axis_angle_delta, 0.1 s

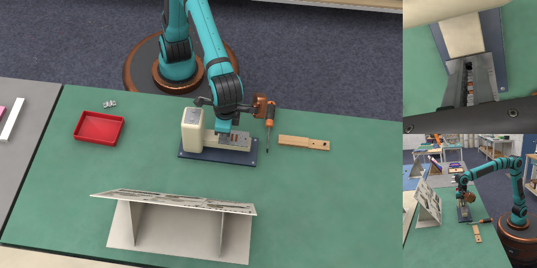R 724 290 91, 0 -1 -100, -100 1 0, 8. Camera 1519 351 1295, -54 -9 -83, -14 99 -2

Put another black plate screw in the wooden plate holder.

position: 0.0 0.0 0.1; rotation: 0.56 -0.82 -0.17 0.1; gripper: 0.7
